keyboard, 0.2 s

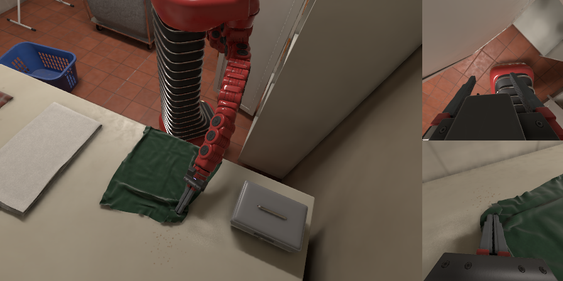R -16 832 214, -44 49 -75, -76 25 61, 2. L 335 1053 1437, 0 100 0, 38 0 -92, 80. Camera 1750, 10 84 53, 99 -12 0

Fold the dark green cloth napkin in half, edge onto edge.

R> d3 f1 s4 i3 q4 j7
